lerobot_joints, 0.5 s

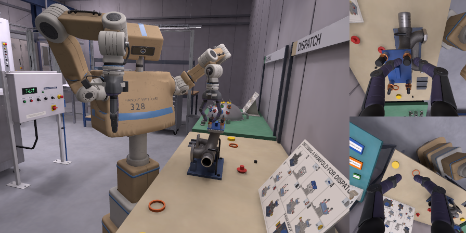R joints 152 29 -138 99 -73 48 -6, 375 -320 352, 0 0 -100, -86 50 0, 26, tips 0 -22 146, 0 21 147. L joints 138 32 -112 124 -72 35 -148, 312 227 288, 0 0 -100, -84 -54 0, 25, tips 0 21 146, 0 -20 147. Torso joints 567. Base. Camera 948 -607 523, -72 66 -22, 67 74 4
{"right_j1.pos": 152.0, "right_j2.pos": 29.2, "right_j3.pos": -138.5, "right_j4.pos": 98.7, "right_j5.pos": -73.3, "right_j6.pos": 48.2, "right_j7.pos": -6.0, "right_grip.pos": 21, "right_thumb_x.pos": 0.0, "right_thumb_y.pos": -21.7, "right_thumb_z.pos": 146.1, "right_index_x.pos": 0.0, "right_index_y.pos": 21.2, "right_index_z.pos": 146.5, "left_j1.pos": 138.4, "left_j2.pos": 32.4, "left_j3.pos": -112.5, "left_j4.pos": 123.8, "left_j5.pos": -71.7, "left_j6.pos": 35.4, "left_j7.pos": -148.5, "left_grip.pos": 20, "left_thumb_x.pos": 0.0, "left_thumb_y.pos": 20.9, "left_thumb_z.pos": 146.0, "left_index_x.pos": 0.0, "left_index_y.pos": -20.4, "left_index_z.pos": 146.8, "t1.pos": 567.4, "forward.pos": 0.0, "left.pos": 0.0, "turn_left.pos": 0.0}

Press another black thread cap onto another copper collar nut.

{"right_j1.pos": 152.2, "right_j2.pos": 29.1, "right_j3.pos": -138.5, "right_j4.pos": 98.6, "right_j5.pos": -73.4, "right_j6.pos": 48.4, "right_j7.pos": -6.2, "right_grip.pos": 21, "right_thumb_x.pos": 0.0, "right_thumb_y.pos": -22.1, "right_thumb_z.pos": 146.2, "right_index_x.pos": 0.0, "right_index_y.pos": 21.5, "right_index_z.pos": 146.5, "left_j1.pos": 140.7, "left_j2.pos": 32.6, "left_j3.pos": -113.7, "left_j4.pos": 124.2, "left_j5.pos": -70.7, "left_j6.pos": 36.8, "left_j7.pos": -148.5, "left_grip.pos": 19, "left_thumb_x.pos": 0.0, "left_thumb_y.pos": 20.9, "left_thumb_z.pos": 146.0, "left_index_x.pos": 0.0, "left_index_y.pos": -20.2, "left_index_z.pos": 146.9, "t1.pos": 566.4, "forward.pos": 0.0, "left.pos": 0.0, "turn_left.pos": 0.0}
